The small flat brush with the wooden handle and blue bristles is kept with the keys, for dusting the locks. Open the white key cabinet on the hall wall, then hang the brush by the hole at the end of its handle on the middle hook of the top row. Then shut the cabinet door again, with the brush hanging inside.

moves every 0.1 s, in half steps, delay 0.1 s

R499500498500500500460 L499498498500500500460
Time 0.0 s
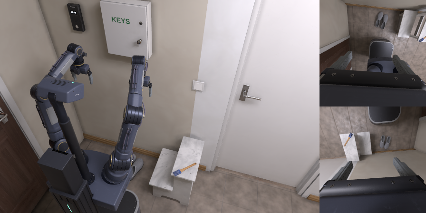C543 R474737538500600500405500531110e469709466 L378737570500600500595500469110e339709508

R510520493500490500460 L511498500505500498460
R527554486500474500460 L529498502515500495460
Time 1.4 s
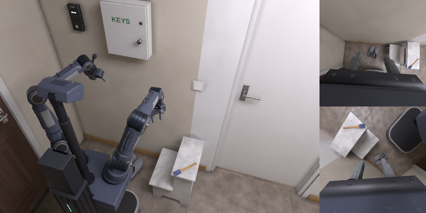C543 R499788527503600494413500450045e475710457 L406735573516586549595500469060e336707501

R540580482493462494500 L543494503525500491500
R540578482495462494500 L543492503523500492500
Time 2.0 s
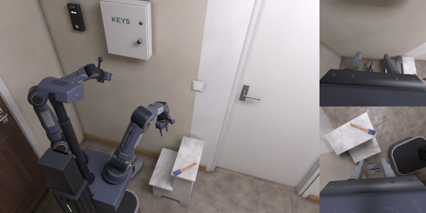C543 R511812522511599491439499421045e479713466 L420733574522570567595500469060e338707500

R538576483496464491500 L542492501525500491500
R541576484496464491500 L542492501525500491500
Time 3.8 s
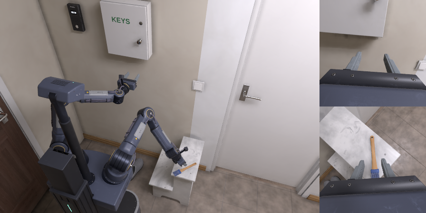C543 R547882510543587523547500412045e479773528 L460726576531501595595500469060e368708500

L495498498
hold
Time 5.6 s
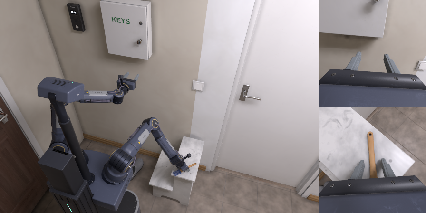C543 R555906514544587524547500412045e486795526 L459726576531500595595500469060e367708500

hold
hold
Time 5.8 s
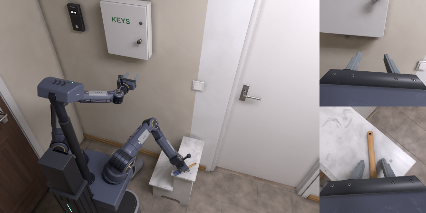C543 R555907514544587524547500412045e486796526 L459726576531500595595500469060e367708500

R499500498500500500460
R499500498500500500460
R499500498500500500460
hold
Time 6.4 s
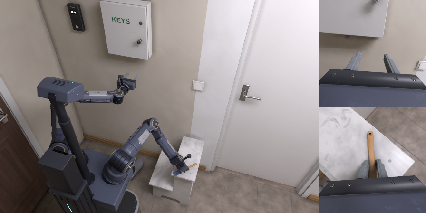C543 R555907513544587523547500412017e487796526 L459726576531500595595500469060e367708500

hold
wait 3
R496496502 L497496499
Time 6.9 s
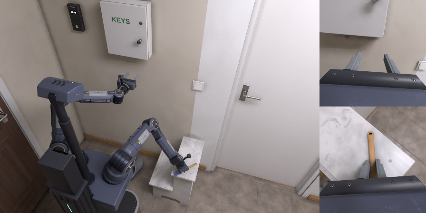C543 R555907513544587523547500412016e486796526 L459726576531500595595500469060e367708500

R496488502e498492501 L497486499e503488497
R500474500e500480500 L495474498e503474497
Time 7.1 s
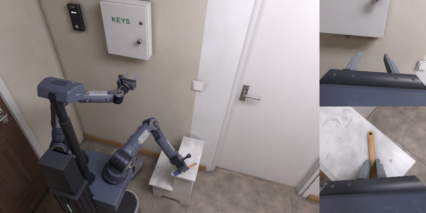C543 R555906514544587523547500412016e486796526 L459726576531500595595500469060e367708500

R500462500e502466499 L496462495e502462499
R499452498e502456499 L497454497e501458502
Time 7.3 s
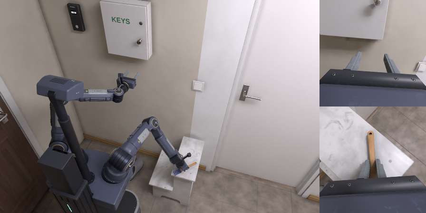C543 R555903514544587523547500412016e486793526 L459722576531500595595500469060e367705499

R499442498e500448500 L497444499e500456500
R499444498e500448500 L496446500e500458500
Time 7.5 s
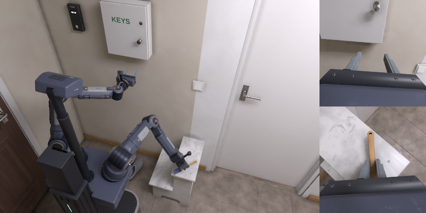C543 R555898514544587523547500412016e486789526 L459717576531500595595500469060e367701499

R498454501e502458499 L497456499e501460502
R498460501e502462499 L497460499e503460501
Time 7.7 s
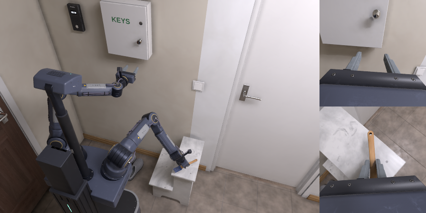C543 R555892513544587523547500412016e486783527 L459712576531500595595500469060e367696499

R498458501e500460500 L497458499e503458501
R497454499e500458500 L497454497e501458502
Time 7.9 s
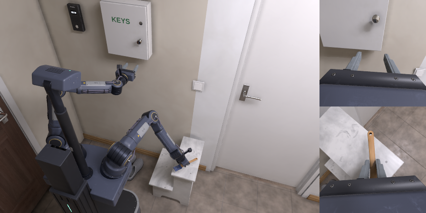C543 R555888514544587523547500412016e486779527 L459707576531500595595500469060e367692499

R497454499e500458500 L495456498e501458502
R500454500e502458499 L497456497e502458499
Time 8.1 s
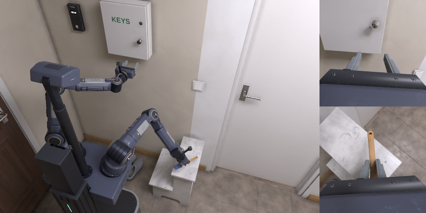C543 R555884513544587523547500412016e486774527 L459703576531500595595500469060e367687499

R500456500e502460499 L497456499e503458501
R499458498e502460499 L497458499e503460501
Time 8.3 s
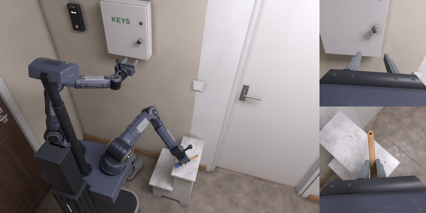C543 R555879514544587523547500412016e486769527 L459698576531500595595500469060e367682499

R497458499e502462499 L496460500e503460501
R497456499e500460500 L497458497e503458501
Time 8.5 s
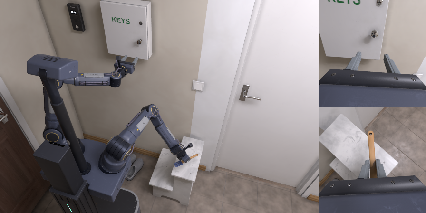C543 R555875514544587523547500412016e486765526 L459694576531500595595500469060e367678499

R497456499e500460500 L497456497e503458501
R497458499e502462499 L497460497e503458501
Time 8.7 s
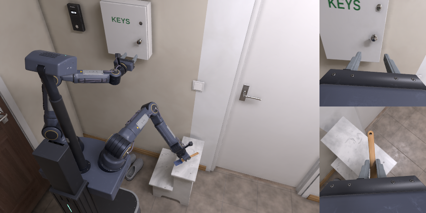C543 R555870513544587523547500412016e486761527 L459689576531500595595500469060e367673499

R498466501e501468497 L497468499e504458500
R499478498 L497478499e505470502
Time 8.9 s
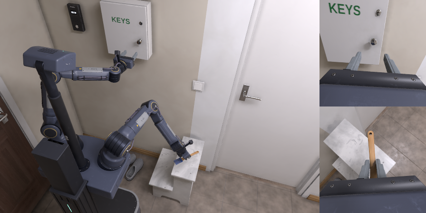C543 R555867514544587523547500412016e486756527 L459686576531500595595500469060e367669499

R499490498
hold
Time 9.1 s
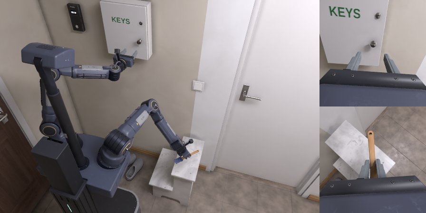C543 R555864514544587523547500412016e486754526 L459684576531500595595500469060e368665499

hold
L495496498
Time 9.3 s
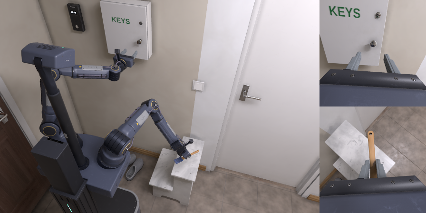C543 R555864514544587523547500412016e486754526 L460684576531500595595501469060e368665499

hold
L497496503498502501500
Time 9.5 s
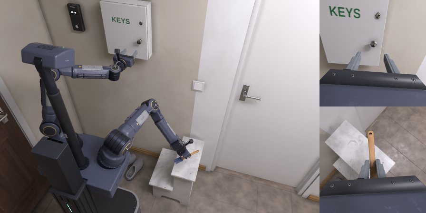C543 R555864514544587523547500412016e486754526 L459684576531500595595500469060e367665499

L503496527491512504500
L509494549482522508500
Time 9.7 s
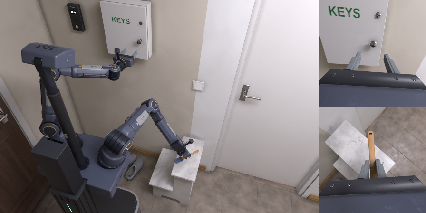C543 R555864514544587523547500412016e486754526 L460684577533502594594501467060e367665499

L508492558478526510500
L511492559479526512500
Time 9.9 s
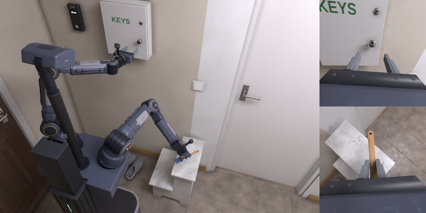C543 R555864514544587523547500412016e486754526 L461683583541510591591501459060e365665502

L517496563481526511500
L520498565482526508500
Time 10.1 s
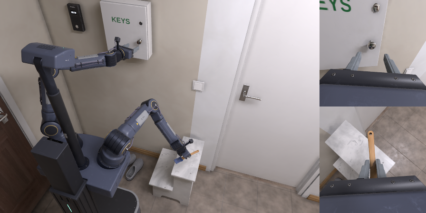C543 R555864514544587523547500412016e486754526 L463683590548519586587501451060e363666506

L523502562487518506500
L525506550493510503500
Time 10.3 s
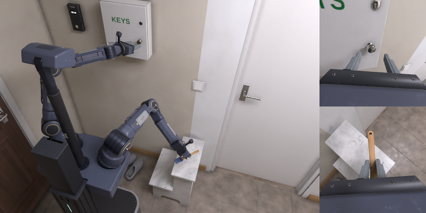C543 R555864514544587523547500412016e486754526 L465683597555525580582500443060e363668512

L524510535
L517506528
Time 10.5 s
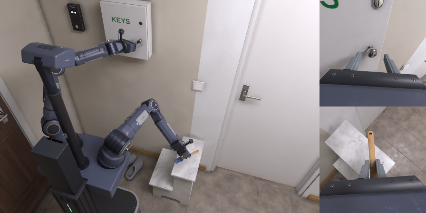C543 R555864514544587523547500412016e486754526 L469684602556528578581500441060e366670517

L506504513
hold
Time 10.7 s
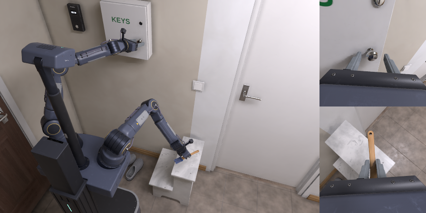C543 R555864514544587523547500412016e486754526 L470685605556528578581500441060e369672519

hold
hold
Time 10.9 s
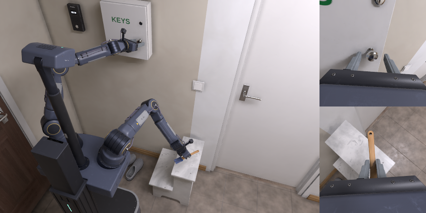C543 R555864514544587523547500412016e486754526 L470685605557528578581500441060e369672520

R480458513503496497500 L497498499500500500460
R463418530505490491500 L497498499500500500460
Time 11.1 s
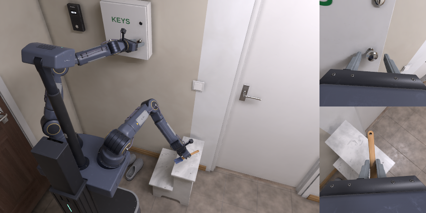C543 R555864514544587524547500412016e486754526 L470685605557528578581500441060e369672520

R454398538506488489500 L495498498500500500460
R455402537506490489500 L495498498
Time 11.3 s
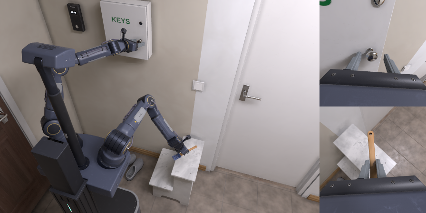C543 R552856517546585526550500413016e480748529 L471685605557528578581500441060e369672520

R455402537509490490500
R455402537509490490500 L497498499502500499460
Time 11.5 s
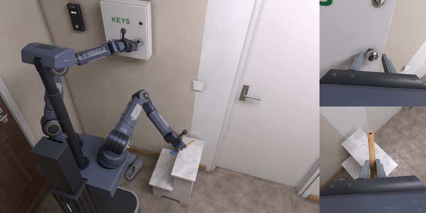C543 R547846521548582530553500415016e473741532 L470685605557528578581500441049e369672520

R455400537507490490500 L498498496502500499464
R457402537507490490500 L498498495500502500500
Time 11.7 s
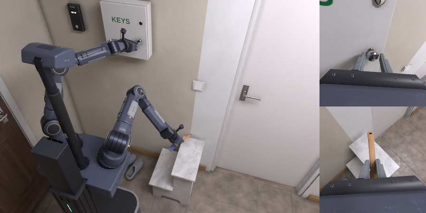C543 R541833526550579535557500418016e466733534 L470685605556527578581500441036e369672520

R455402536507490490500 L493498485498506501500
R455406536507490490500 L489498474495512502500
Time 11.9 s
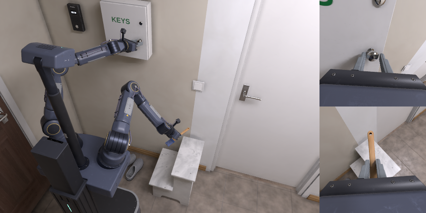C543 R536822530551576539560500420016e458725533 L470685605557528577580500441036e369672520

R455400537509490490500 L479500459492520506500
R455400536509490490500 L469500446491526509500
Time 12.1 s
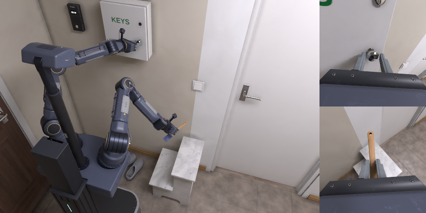C543 R533815533552574542562500422016e451717532 L469685603559529575579500438036e366672520

R455402536509490490500 L462500438489530509500
R455406537509490491500 L457500438488532512500
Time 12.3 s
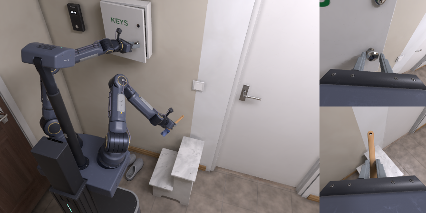C543 R527801538554570547566500425016e443708528 L465685596567535566570501428036e359670520

R455404537507488492500 L451500439488532512500
R456404535507490492500 L448502442491532510500
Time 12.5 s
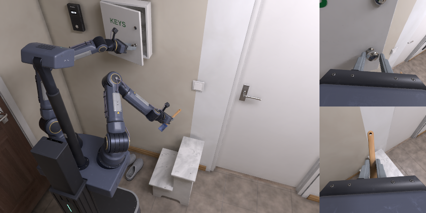C543 R522791542554567551569500428016e435701523 L461685589573541555560501420036e350670521

R456400535509490491500 L442500443494534507500
R456404535509490491500 L436500445497534503500
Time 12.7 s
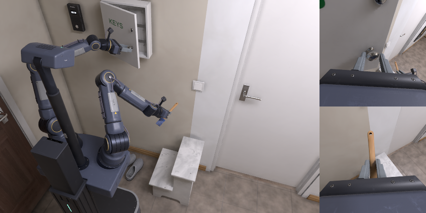C543 R517781546554564555572500430016e429692516 L455685583578544544549500413036e342671521

R455402537509490491500 L431500448498534501500
R455400537509490491500 L429502453498534501500
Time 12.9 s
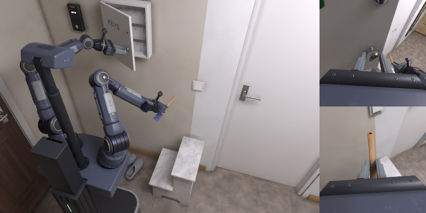C543 R512771550553560559574500433016e424686507 L448685577583545532535500407036e334672520

R455400537511490491500 L425502459498534501500
R456404535511490491500 L425502464499532503500e448512486
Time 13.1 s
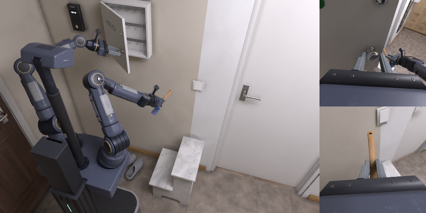C543 R507760554553556563577500436016e420679497 L440685573587545520522500402036e327673519

R456404535509490491500 L423502469499532503500e454512490
R455400536510490493500 L420502472499534503500e462514493
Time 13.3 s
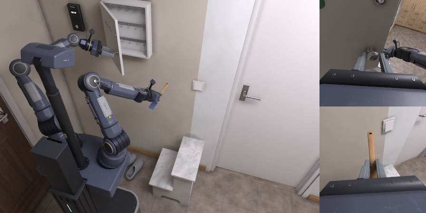C543 R504752557553553567578500438016e417675488 L434685570589545511512500401036e321674517

R456402533510490493500 L418500478501534502500
R456404535510490493500 L418500484501534502500
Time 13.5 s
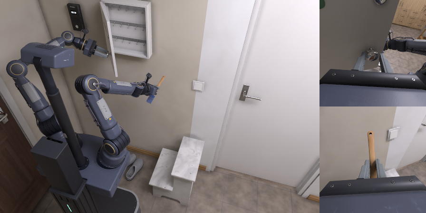C543 R498739562551548571581500442016e417671478 L423685567589545495494500400036e316676517

R456402535510490493500 L419500490499534503500
R454400534512488492500 L417500495499536503500
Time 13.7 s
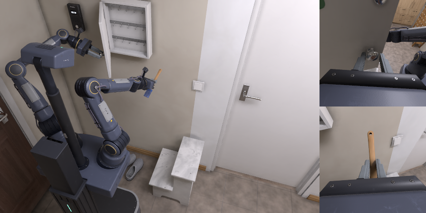C543 R493729566549545575583500445016e420667469 L414685566588545483481501402036e313678518

R456402533512488492500 L419500501498536501500
R456400533513490494500 L419500505498536501500
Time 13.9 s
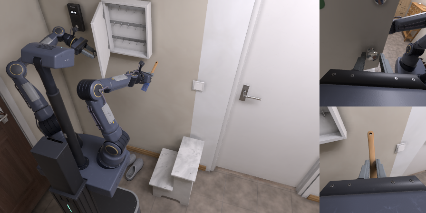C543 R488718570547540578586500449016e425665461 L405685566585545471467501405036e311682522

R456402533511490495500 L423500510498534501500
R456402533511490495500 L434500510499530503500
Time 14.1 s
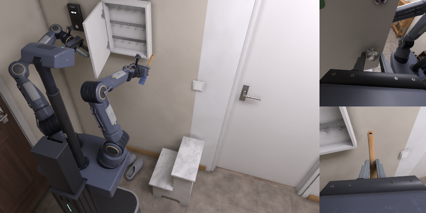C543 R483708574545536582588500452016e431663456 L396685568580545460455501411036e310686528

R455402531513490494500 L460502505499518503500
R453398532513490494500
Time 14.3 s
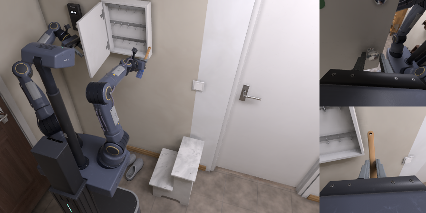C543 R478697578543532585589500455016e436662453 L390685569575545452446501416036e311690533

R454402529511490495500
R457402530511490495500e514498516
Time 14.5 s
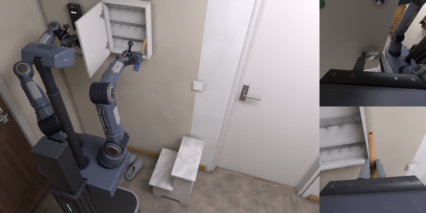C543 R473687582540528587591500458016e440662452 L389685570575545451445501416036e311691535

R453398532513488494500 L499502492
R451400533513488494500
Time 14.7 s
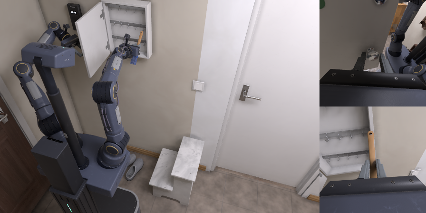C543 R470679585538525589592500461016e442662453 L390685570575545451445501416036e311690534

R454402529513490494500
R458410528511490495500
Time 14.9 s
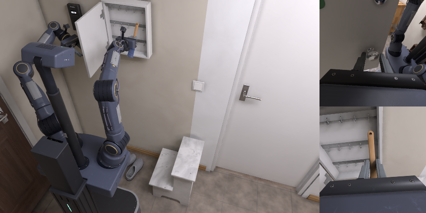C543 R463666590534519592594500466016e443662456 L389685570575545451445501416036e311690535

R472442515508494499500
R490476502504498500500
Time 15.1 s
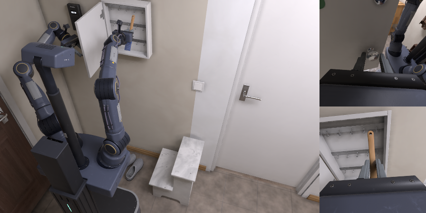C543 R459657593531515594595500469016e443662459 L389685570575544451445501416036e311690535

hold
hold
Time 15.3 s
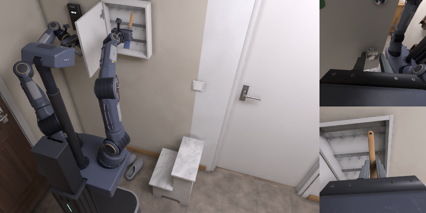C543 R458656593531514594595500469016e443662460 L389685570575544451445501416036e311690535

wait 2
R501498493
R500498491
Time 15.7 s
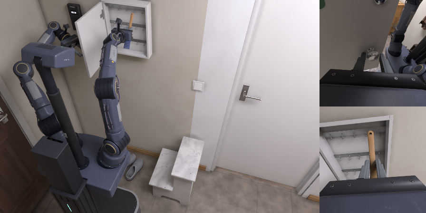C543 R458656593531514594595500469016e443662460 L389685570575544451445501416036e311690534

R500498491
hold
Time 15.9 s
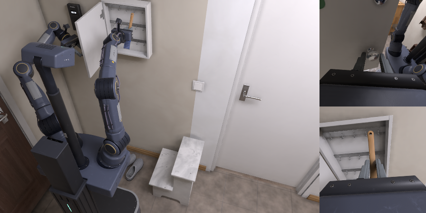C543 R459656593531514594595500469016e443662460 L389685570575544451445501416036e311690535

hold
R469498529
R441496564498500501500
